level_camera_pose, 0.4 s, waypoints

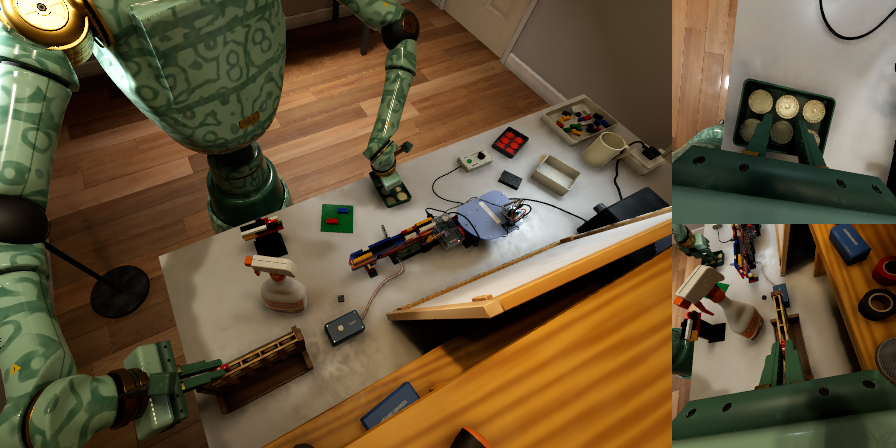R -173 597 59, 58 75 30, 45 1 -89, 5. L 207 833 612, 31 94 12, 39 0 -92, 32. Base. Camera 855, 4 87 50, 100 -5 0
R457649265558575530545501411005 L552708403531594512539500408032 B500500500

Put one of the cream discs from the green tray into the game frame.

R457649265558575530545501411000 L552708403531594512539499408024
